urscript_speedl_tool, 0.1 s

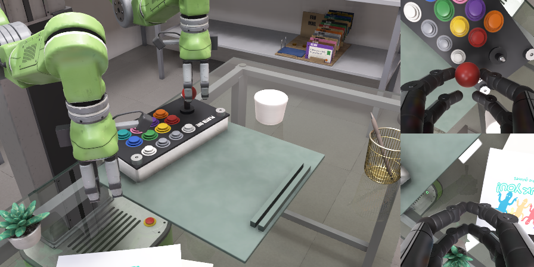R -171 436 493, 0 100 0, 24 -1 -97, 0, tips 18 -5 147, 18 5 146, -18 7 146, -18 -4 146. L -17 410 800, 1 100 -1, 0 1 100, 29, tips 19 23 147, 18 -23 147, -18 -14 145, -18 15 145. Base. Camera 551, -1 55 84, 100 2 0

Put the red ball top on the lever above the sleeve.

speedl(in_tool([0.000, 0.000, 0.000, 0.00, 0.00, 0.00]), a=5) # right
rq_move(255) # right
set_thumb([0.000, 0.000, 0.000]) # right
set_index([0.000, 0.000, 0.000]) # right
set_middle([0.000, 0.000, 0.000]) # right
set_ring([0.000, 0.000, 0.000]) # right
speedl(in_tool([-0.004, 0.166, 0.012, 0.00, -0.01, -1.72]), a=5) # left
rq_move(227) # left
set_thumb([0.000, 0.000, 0.000]) # left
set_index([0.000, 0.000, 0.000]) # left
set_middle([0.000, 0.000, 0.000]) # left
set_ring([0.000, 0.000, 0.000]) # left
set_base([0.000, 0.000, 0.00])
